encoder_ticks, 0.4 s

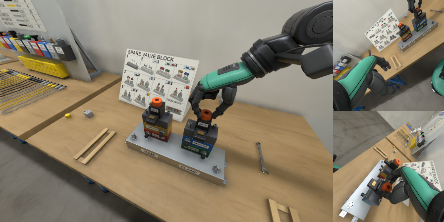R joints 109 73 -72 127 111 -72 -8, 406 -152 222, 0 -1 -100, 43 90 -1, 23, tips 14 29 124, 24 66 125, 6 68 124, -10 40 61, -21 40 55. L joints 99 124 -40 134 133 -84 -8, 269 329 303, -1 0 -100, -86 50 1, 55, tips 15 -12 124, 24 -81 125, 6 -82 126, -9 -40 66, -22 -39 59. Torso joints 177. Base. Camera 183 -11 429, 76 -10 -65, -11 -99 2
3285,2880,1227,3488,3316,1229,1954,23,14,29,124,24,66,125,6,68,124,-10,40,61,-21,40,55,3171,3463,1588,3576,3567,1096,1960,55,15,-12,124,24,-81,125,6,-82,126,-9,-40,66,-22,-39,59,177,0,0,2048

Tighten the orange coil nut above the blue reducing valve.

3398,2826,1170,3631,2998,1080,2718,8,19,61,110,22,51,120,5,52,118,-10,41,58,-21,41,52,3172,3462,1594,3573,3569,1092,1961,55,15,-11,124,24,-81,125,6,-82,125,-9,-40,65,-22,-39,59,175,0,0,2048
